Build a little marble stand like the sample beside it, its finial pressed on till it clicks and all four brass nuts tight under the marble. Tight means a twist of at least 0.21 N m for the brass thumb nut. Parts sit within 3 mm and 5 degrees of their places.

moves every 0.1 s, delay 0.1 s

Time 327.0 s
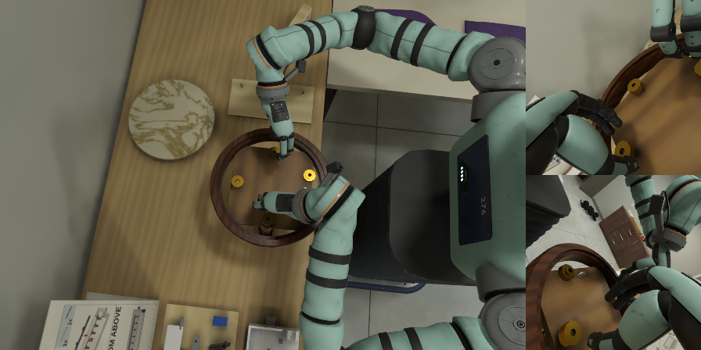C575 R515694322488596474530478407039t512514604i520565605m505566605e565688390 L515700288500600500599500486036t513485604i520436605m505436605e536675213

R505488501484503506500 L511498510500517500500
R505488501484503507500 L512498510500517500500
R505488501483502507500 L512498511501517500500
R505488501483502507500 L512498511501517500500
R505488500484503507500 L512498510500517500500
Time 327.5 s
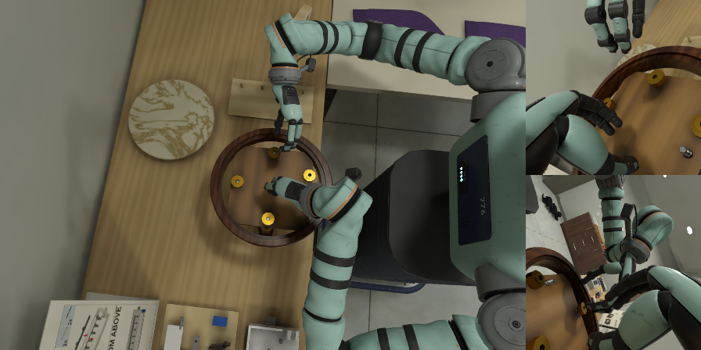C575 R517687322474580446530453417039t512514604i520565605m505566605e574701390 L521699295500600500589500454036t513485604i520436605m505436605e537683214

R504489500484503507500 L511498510500517500500
R504489500483503507500 L511499510500517500500e504513506
R505489500483503506500 L512499510500517500500
R505488500484503506500 L512498510500517500500
R505488500484503507500 L511498511501517500500
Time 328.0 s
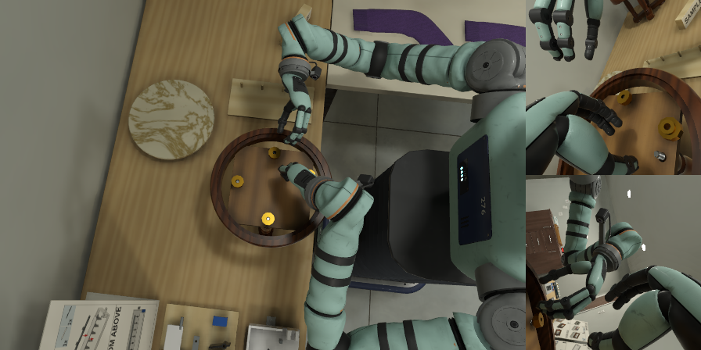C575 R519680322461555426533433433039t512514604i520565605m505566605e582714383 L527699301499600500569500427036t513485604i520436605m505436605e539688217

R505488499483503507500 L511498511501517500500
R504489499483503507500 L512499510500517500500
R504489499484503507500e507517471 L512499510500517500500e502508510
R504489499485502507500 L509503508500514500500
R504491499487502506500 L507510506500510500500
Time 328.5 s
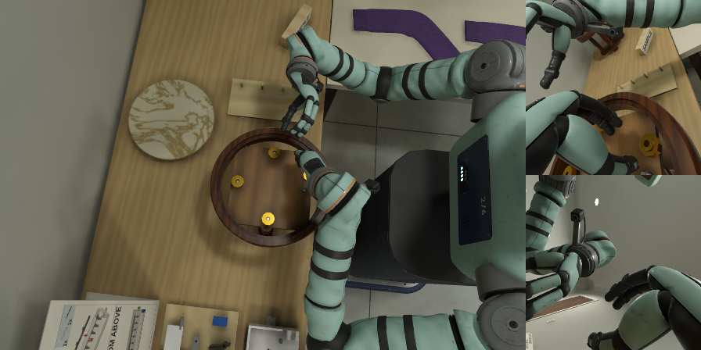C575 R520673322451524416539420454039t512514604i520565605m505566605e587724371 L533699307499600500541500409036t513485604i520436605m505436605e539691222

R503493499491502504500e505505489 L504510503500505500500
Re503502498 L502504500
R502498499499500500500
hold
hold
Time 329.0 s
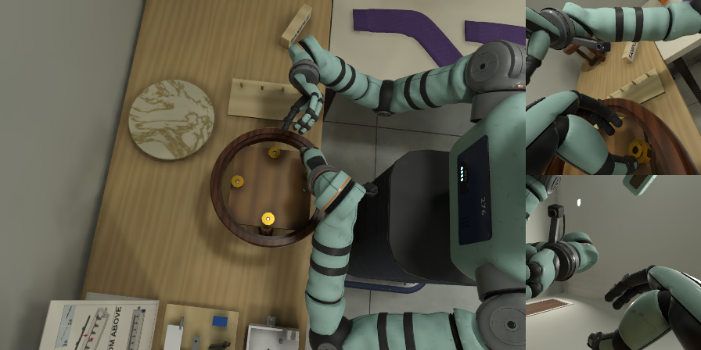C575 R521670322448509415543417465039t512514604i520565605m505566605e590727365 L534703309499600500532500405036t513485604i520436605m505436605e541695223

hold
hold
R501498498
L501499499
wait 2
L501504500
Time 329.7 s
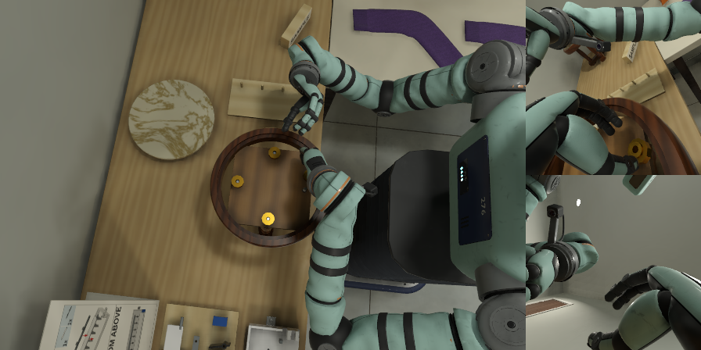C575 R521670322448509415543417465039t512514604i520565605m505566605e590727365 L534703309500600500532500405036t513485604i520436605m505436605e541695223

L502510500500501499500
L502511499
L501510499
L501510500
L501509500
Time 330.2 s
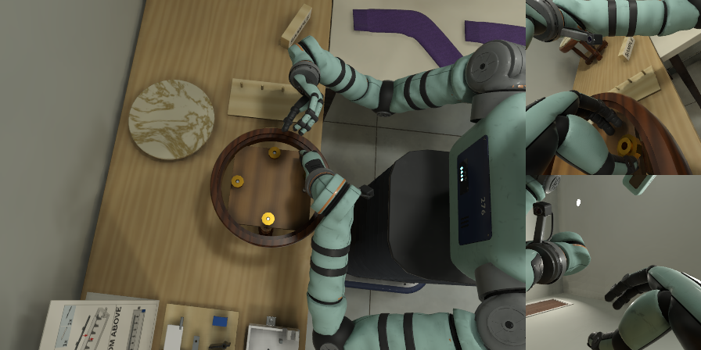C575 R521670322448509415543417465039t512514604i520565605m505566605e590727365 L534709309501600500532500405036t513485604i520436605m505436605e543698222

L501505499
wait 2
Lt500497500i500503500m500502500
Lt500492500i500508500m500508500
Lt500488500i500512500m500512500
Lt500494500i500506500m500506500
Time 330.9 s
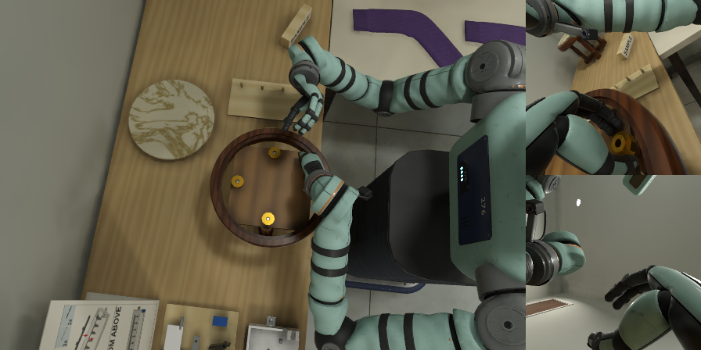C575 R521670322448509415543417465039t512514604i520565605m505566605e590727365 L534711309501600500532500405031t513483604i520439605m505439605e544700222

Lt500496499i499501499m500500499
Lt501491497i499502498m500501498
L501498499t501488497i499504499m500504498
L501491500t501490497i499505499e499499503
L501483500t501490498i499507499m500506499
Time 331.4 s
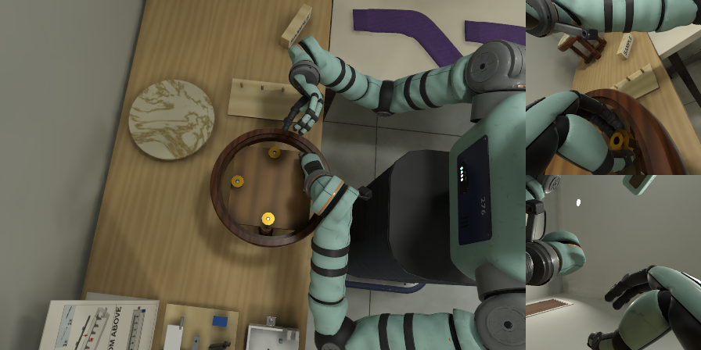C575 R521670322448509415543417465039t512514604i520565605m505566605e590727365 L534711309501600500532500405023t513478604i520442605m506442605e544700222

L500474499502499498500m500507498
L497468498505499496500
L494472497509498493500t501489497
L492480496513498490500
L491486495514498489500
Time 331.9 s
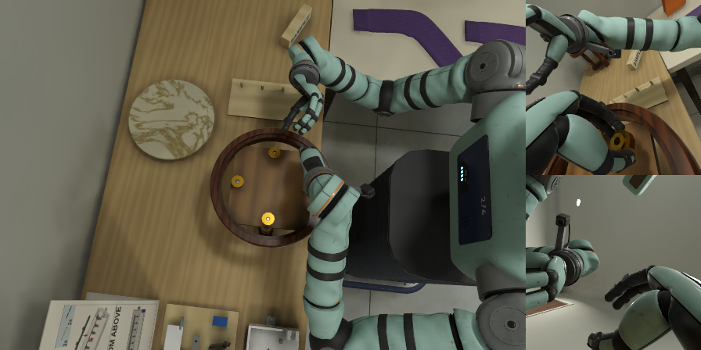C575 R521670322448509415543417465039t512514604i520565605m505566605e590727365 L533698309507599508534505406022t513478604i520444605m506443605e541694221

L490489495514497488500t501487496e511517495
L490489496514497488500e511518498
L491490496514497489500
L491490496514497489500
L491490496514497488500
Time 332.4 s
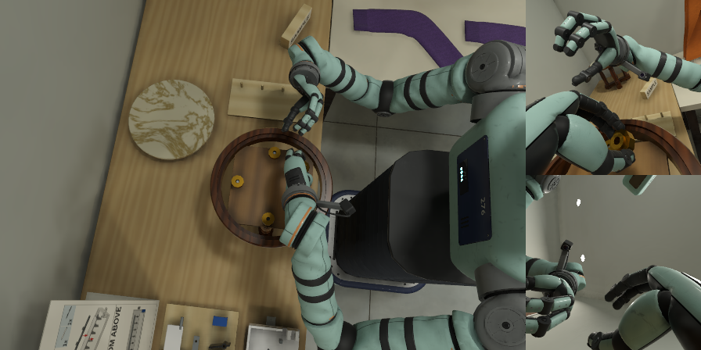C575 R521670322448509415543417465039t512514604i520565605m505566605e590727365 L528692307528590535541521411022t513478604i520444605m506443605e546703218

L491490497514498488500
L491490497514498489500
L491490496514497489500
L492491496514497489500e511514507
L492491497514497488500e511513509
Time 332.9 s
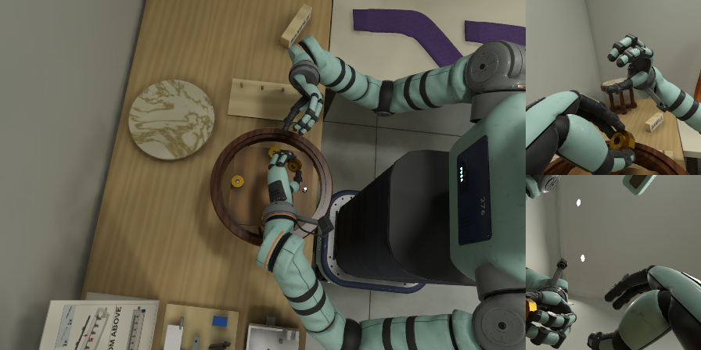C575 R521670322448509415543417465039t512514604i520565605m505566605e590727365 L522686306544569558552534421022t513478604i520444605m506443605e551709218

L492491497514497488500e510511509
L492491497514497489500
L492491498514497489500
L492491498513498488500
L492491497514498488500
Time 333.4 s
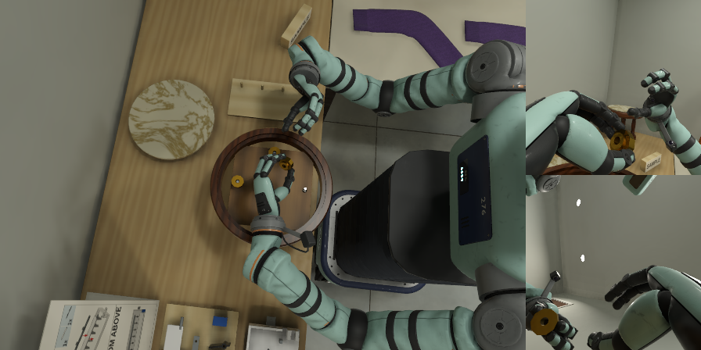C575 R521670322448509415543417465039t512514604i520565605m505566605e590727365 L517680305552540575564540434022t513478604i520444605m506443605e557716223

L492491497514497489500e508508505
L493491498514497489500t500488497e506506501
L493491498514497488500e505504500
L493491499513497489500e506505503
L498492503511498492500e505505506
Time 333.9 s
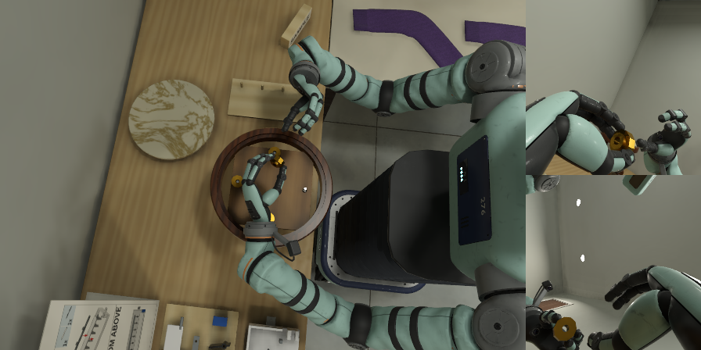C575 R521670322448509415543417465039t512514604i520565605m505566605e590727365 L512675304554506584576540448022t513478604i520444605m506443605e561719225

L503494507507499494500e505504506
L503496505503499497500e503502504
Le501500502
L501498500501500500500
hold
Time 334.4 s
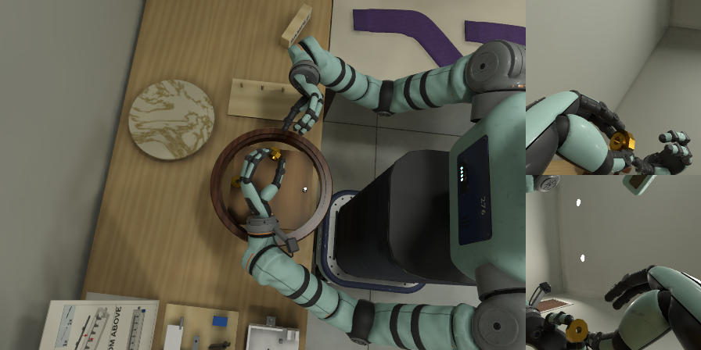C575 R521670322448509415543417465039t512514604i520565605m505566605e590727365 L512672306552491585581538455022t512478604i520444605m506443605e563721227

hold
R497500493e497498502
R492500486499500501500e494497502
R489501483e492497497
R490501483e492497497
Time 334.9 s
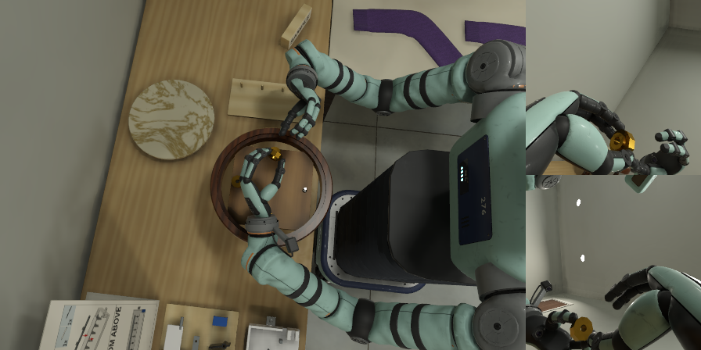C575 R519671319448508415543417466039t512514604i520565605m505566605e589726365 L512672307552491585581538455022t512478604i520444605m506443605e563721227

R492500485e493496500
R493500487e494496499
R494500488
R496499490
R498499494
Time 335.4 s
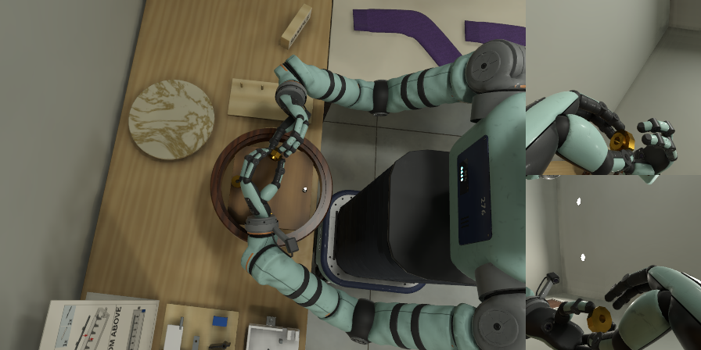C575 R514672311448508415544417466039t512514604i520565605m505566605e585725363 L511672307552491585581538455022t512478604i520444605m506443605e563721227

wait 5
R501498500
hold
hold
R501499500t500503500i500497500m501497500
Rt500508500i500491500m501492500
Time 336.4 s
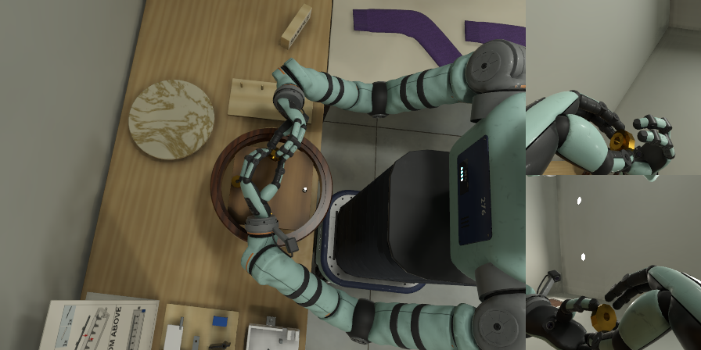C575 R513672309448508415543417466039t512514604i520565605m505566605e584724362 L511672307552491585581538455022t512478604i520444605m506443605e563721227

Rt500512500i500488500m500488500
Rt500511500i500488500m500488500
Rt500503501i500494500m500495500
Rt501501499i499497499m500499499
Rt501508498i499496498m500498498
